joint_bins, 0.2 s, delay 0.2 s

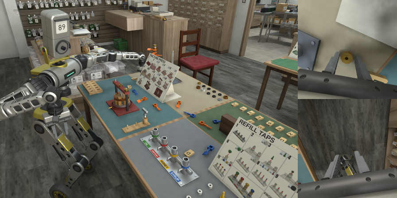R joints 127 90 -109 114 -82 107 -116, 326 -419 182, 0 0 -100, -62 -79 0, 38. L joints 75 72 -88 29 -85 71 105, 372 736 20, 9 14 -99, -53 -83 -17, 41. Torso joints 345. Base. Camera 960 -1083 817, -25 84 -48, 96 29 0

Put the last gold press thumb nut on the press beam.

128 128 128 128 128 128 128 89 128 128 128 128 128 128 128 89 128 128 128 128
